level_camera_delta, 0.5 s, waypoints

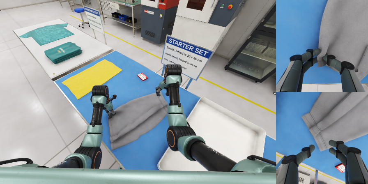R 179 583 450, 0 99 15, -100 0 2, 37, tips 0 -28 146, 12 26 147, -12 26 147. L -192 679 344, 6 100 -5, 77 -8 -64, 2, tips 0 9 143, 12 -11 145, -12 -11 145. Base. Head 1 51. Camera 714, 0 78 62, 100 0 0

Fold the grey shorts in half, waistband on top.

R500500500500500500501t500500500i500500500m500500500 L512500508500504500498t500484492i500513495m500513495 B498494521
